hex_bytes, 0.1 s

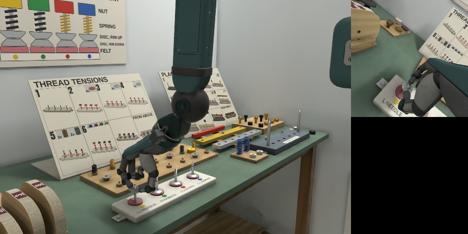R -89 300 645, -9 99 -12, -79 0 61, 12, tips 17 27 106, 18 63 108, 7 44 68. Camera 341, 0 20 98, 100 0 0

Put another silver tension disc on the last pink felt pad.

7FD80181A800800800E50800800800800800800800800800
